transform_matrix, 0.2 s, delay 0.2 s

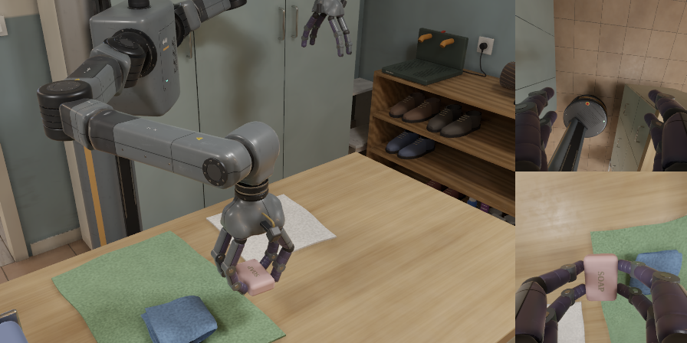R 494 -732 105, 1 0 -100, -80 -60 0, 48, tips 22 -33 176, 22 34 176, -22 34 175, -22 -34 176. L 586 392 258, 0 0 -100, 76 -65 0, 151, tips 22 88 176, 22 -88 176, -22 -88 176, -22 88 176. Camera 627 -1550 759, -13 88 -46, 99 14 -1
right matrix: 0.602 -0.799 0.006 0.494 -0.798 -0.602 -0.004 -0.732 0.007 -0.002 -1.000 0.105; gripper: 0.048; thumb: 0.022 -0.033 0.176; index: 0.022 0.034 0.176; middle: -0.022 0.034 0.175; ring: -0.022 -0.034 0.176
left matrix: 0.646 0.764 -0.003 0.586 0.764 -0.646 -0.003 0.392 -0.005 0.000 -1.000 0.258; gripper: 0.151; thumb: 0.022 0.088 0.176; index: 0.022 -0.088 0.176; middle: -0.022 -0.088 0.176; ring: -0.022 0.088 0.176

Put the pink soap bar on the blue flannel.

right matrix: 0.622 -0.783 0.001 0.408 -0.783 -0.622 0.006 -0.763 -0.004 -0.005 -1.000 0.104; gripper: 0.033; thumb: 0.022 -0.018 0.171; index: 0.022 0.010 0.169; middle: -0.022 0.010 0.168; ring: -0.022 -0.011 0.168
left matrix: 0.646 0.763 -0.002 0.586 0.763 -0.646 -0.003 0.392 -0.004 0.000 -1.000 0.258
